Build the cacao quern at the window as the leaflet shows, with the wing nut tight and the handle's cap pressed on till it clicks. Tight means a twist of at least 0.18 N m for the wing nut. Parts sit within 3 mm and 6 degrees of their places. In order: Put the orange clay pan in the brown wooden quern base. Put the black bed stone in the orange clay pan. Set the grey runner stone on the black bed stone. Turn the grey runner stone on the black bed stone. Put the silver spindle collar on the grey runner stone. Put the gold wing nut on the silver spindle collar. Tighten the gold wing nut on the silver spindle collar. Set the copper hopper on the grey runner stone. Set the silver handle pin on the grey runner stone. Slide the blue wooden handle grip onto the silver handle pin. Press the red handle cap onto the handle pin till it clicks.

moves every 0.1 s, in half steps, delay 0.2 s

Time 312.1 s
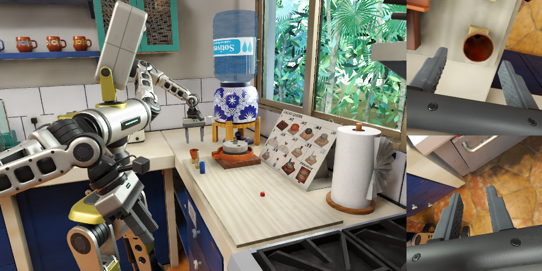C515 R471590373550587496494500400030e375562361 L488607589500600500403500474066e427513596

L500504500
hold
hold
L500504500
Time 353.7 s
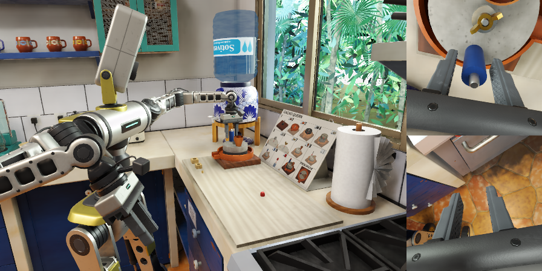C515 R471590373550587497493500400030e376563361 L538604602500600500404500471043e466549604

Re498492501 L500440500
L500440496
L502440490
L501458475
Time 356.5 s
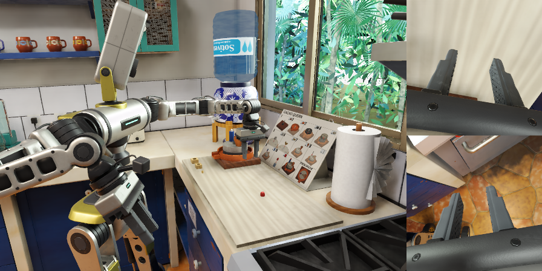C515 R471590373550587496493500400030e375562361 L549606520500600500404500471043e503558575

L512526434
L512532438
L511540446
L511546454
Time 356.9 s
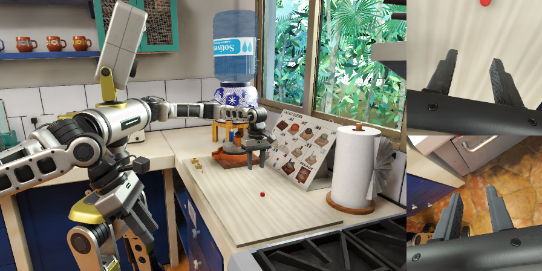C515 R471590373550587496493500400030e375562361 L552612505500600500404500471043e510561563

L511550463
L507546474
L504538480
L503524487
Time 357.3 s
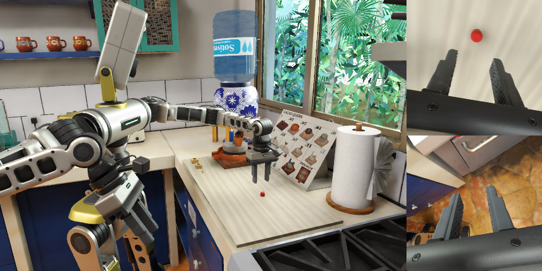C515 R471590373550587496494500400030e375562361 L555622495500600500404500471043e512565553

hold
hold
L500500500500500500490
hold
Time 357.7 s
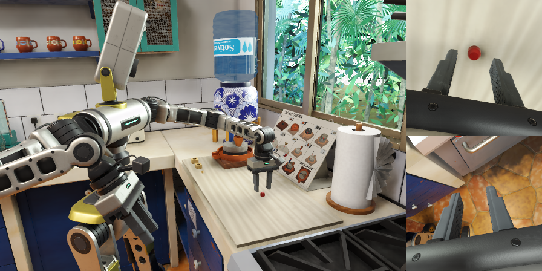C515 R471590373550587496494500400030e375562361 L556627492500600500404500471043e513568550

L500502500
L500506500
L500508500
L502510499
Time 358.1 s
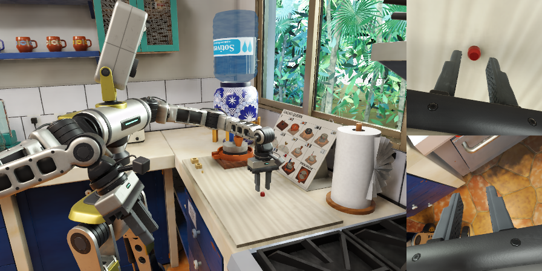C515 R471590373550587496494500400030e375562361 L556627492500600500404500471033e513568550

L502510499
L499510498
L499510498
L500510500
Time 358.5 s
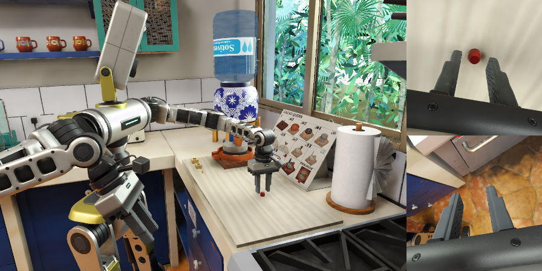C515 R471590373550587496494500400030e375562361 L556630491500600500404500471033e513569549

L501508502
L501508502
L500510500
L500510500
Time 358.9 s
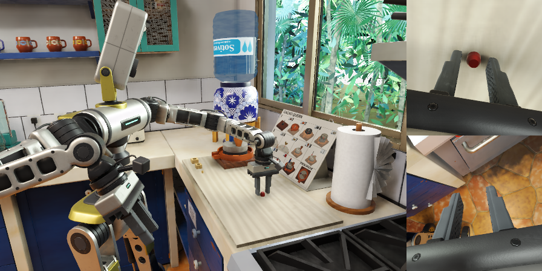C515 R471590373550587496494500400030e375562361 L556632491500600500404500471033e513570549

L500506500
hold
L500502500
hold
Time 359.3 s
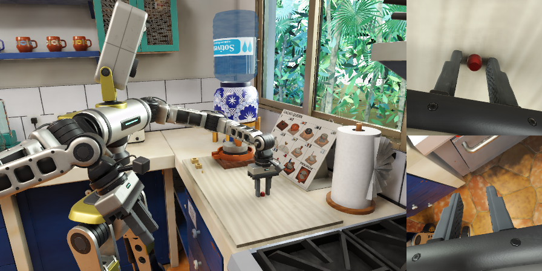C515 R471590373550587496494500400030e375562361 L556633491500600500404500471033e512570549

hold
L498500501500500500468
hold
hold
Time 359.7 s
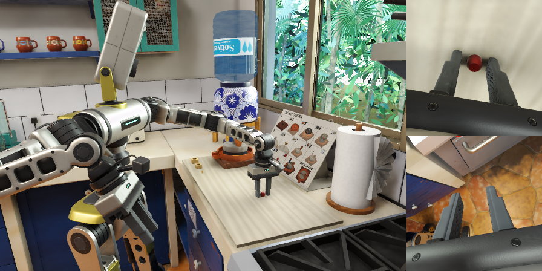C515 R471590373550587496494500400030e375562361 L556634491500600500404500471033e512571548

hold
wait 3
L499484503
L500468504
L498452505
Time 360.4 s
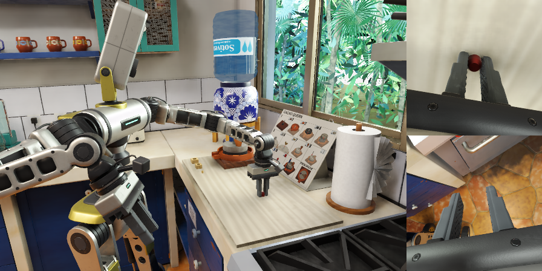C515 R471590373550587496494500400030e375562361 L556634492500600500404500471017e512571549

L497442508
L496440515
L495444527
L492452542
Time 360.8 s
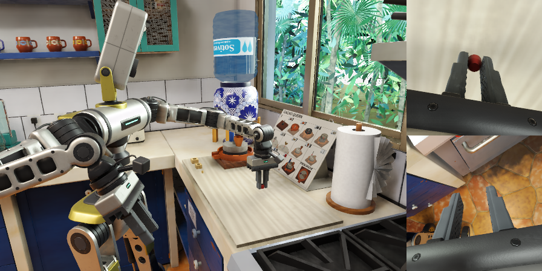C515 R471590373550587496494500400030e375562361 L555624493500600500404500471017e513566551

L490460556
L487468564
L487472564
L487472564
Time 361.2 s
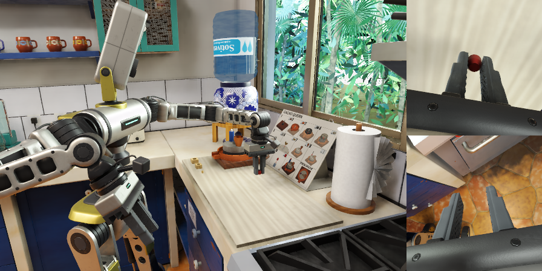C515 R471590373550587497494500400030e375562361 L553613502500600500404500471017e511562560

L484470563
L484470563
L487472564
L487472564
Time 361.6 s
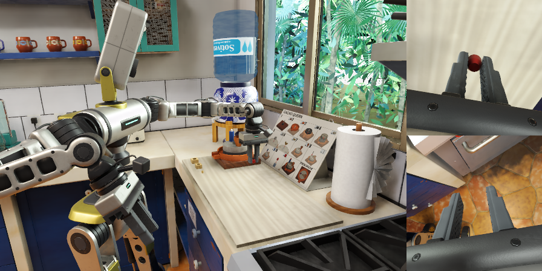C515 R471590373550587497494500400030e375562361 L550606516500600500404500471017e505559572

L487470564
L488472566
L486472567
L486472567
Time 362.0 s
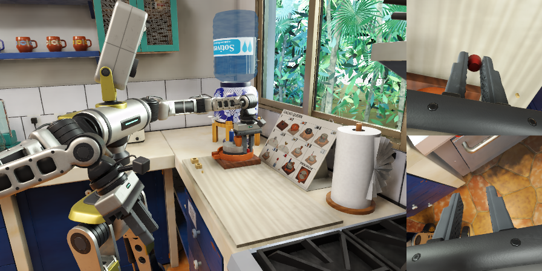C515 R471590373550587497494500400030e375562361 L547600531500600500404500471017e498556583

L485474565
L487476564
L490476565
L490480570
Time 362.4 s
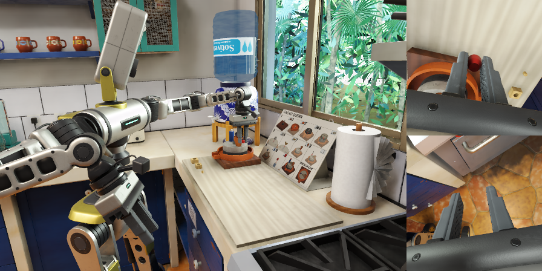C515 R471590373550587497494500400030e375562361 L543594545500600500404500471017e489554591

L491486571
L492490571
L492492571
L493492572
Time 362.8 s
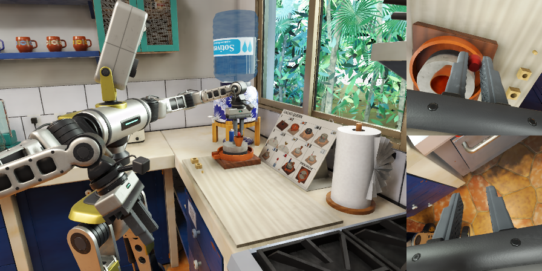C515 R471590373550587497494500400030e375562361 L541589561500600500404500471017e481552597

L493494572
L496494573
L496494573
L495496572
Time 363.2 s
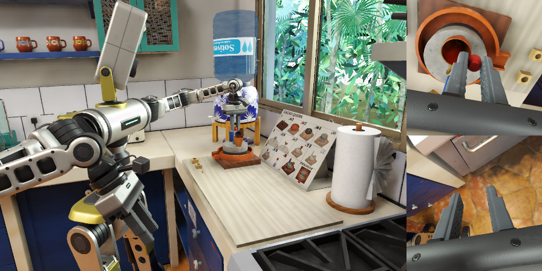C515 R471590373550587496494500400030e375562361 L539588577500600500404500471017e474551601

L496498569
L498506563
L498514555
L498518537
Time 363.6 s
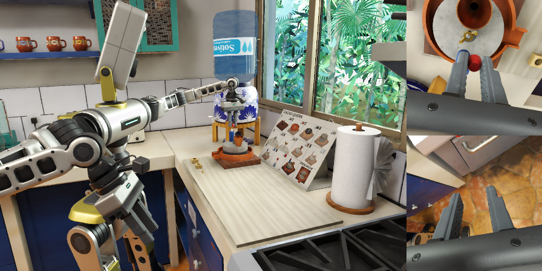C515 R471590373550587496494500400030e375562361 L538587593500600500404500471017e469550603

L500520518
L501514506
hold
hold
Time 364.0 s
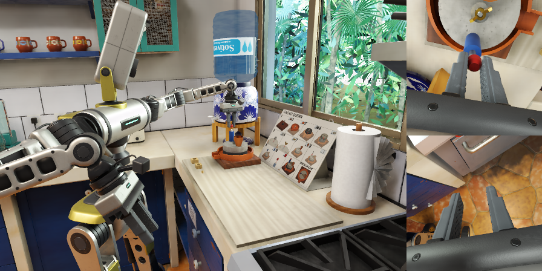C515 R471590373550587496494500400030e375562361 L538590601500600500404500471017e467550604

L503500501
L503502501
L502504499
L502504499
hold
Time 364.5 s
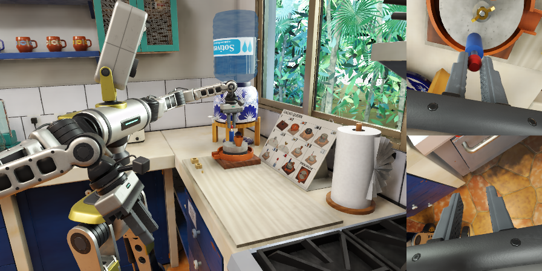C515 R471590373550587496494500400030e375562361 L538591602500600500404500471017e467550604

hold
hold
L500502500
hold
L499502498
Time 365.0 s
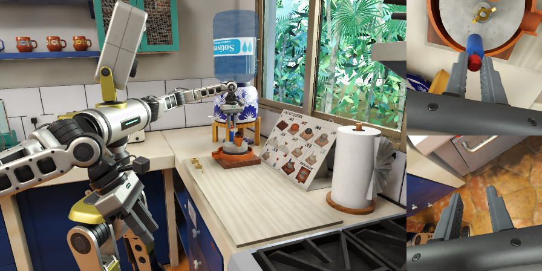C515 R471590373550587496494500400030e375562361 L538592602500600500404500471017e467550604

L499504498
hold
L500504500
L500506500
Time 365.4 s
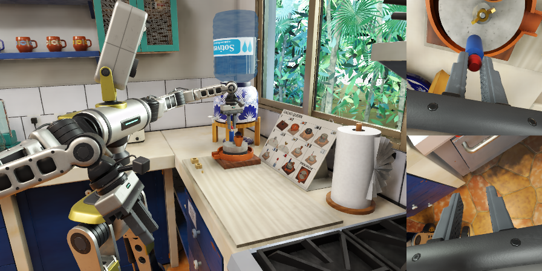C515 R471590373550587496494500400030e375562361 L538592601500600500404500471017e467550604

hold
L500504500
L500504500
L498506501
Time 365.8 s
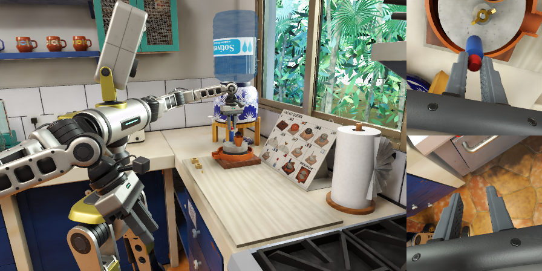C515 R471590373550587496494500400030e375562361 L538593601500600500404500471017e467550604

L498506501
L500504500
L500502500
L500504500
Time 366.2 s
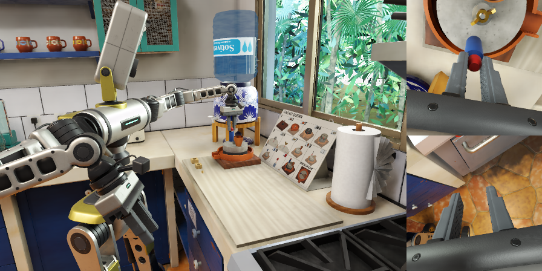C515 R471590373550587496494500400030e375562361 L538595601500600500404500471017e467550604

L500504500
L500504500
L501506502
L501508502
L500510500
L501500502
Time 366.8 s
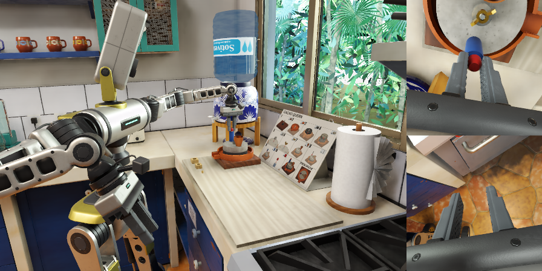C515 R471590373550587496494500400030e375562361 L538595601500600500404500471017e467550604

hold
hold
hold
L500502500
